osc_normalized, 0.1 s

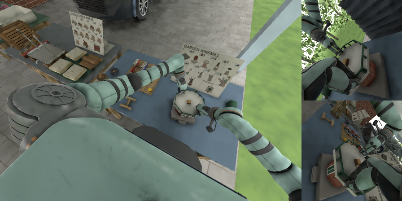R 389 -108 157, 8 -4 -100, 56 83 1, 0, tips 10 32 105, 15 40 105, 3 44 105. L 484 37 157, 6 -5 -100, 55 83 -1, 0, tips 16 -33 104, 18 -42 105, 4 -38 104. Base. Head 28 60. Camera 71 31 733, 41 23 -88, 47 -88 -2

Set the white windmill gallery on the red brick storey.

[0.000, 0.000, 0.000, 0.000, 0.000, 0.000, 1.00, 0.001, -0.010, -0.004, -0.002, 0.019, 0.004, 0.000, 0.000, 0.000, -0.003, 0.003, -0.004, 0.000, 0.000, 0.000, 1.00, 0.000, 0.012, 0.000, 0.001, -0.011, 0.000, 0.000, -0.012, -0.001, 0.000, 0.000, 0.000, 0.000, 0.000]
